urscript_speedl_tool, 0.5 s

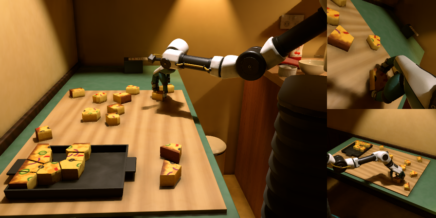R -9 394 1235, 0 100 0, -49 0 87, 55, tips 15 10 124, 24 80 126, 6 80 126, -10 40 66, -21 39 60. Base. Camera 439, 0 36 93, 100 -1 0

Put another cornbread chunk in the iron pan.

speedl(in_tool([0.001, 0.001, -0.019, 0.00, 0.00, 0.00]), a=5)
rq_move(155)
set_thumb([0.002, 0.017, -0.002])
set_index([-0.001, -0.009, -0.002])
set_middle([0.001, -0.011, -0.002])
set_ring([0.000, 0.000, -0.008])
set_little([0.003, 0.001, -0.008])
set_base([0.000, 0.000, 0.000])
